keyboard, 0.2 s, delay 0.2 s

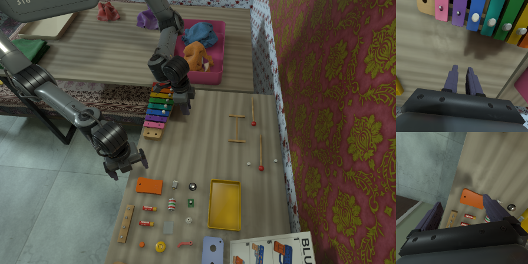R -233 712 315, 0 100 0, 91 0 41, 94. L -50 722 586, 12 99 -2, 15 0 99, 22. Base. Camera 1618, 0 84 55, 100 0 0

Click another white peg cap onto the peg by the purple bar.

B 15 -8 0.0
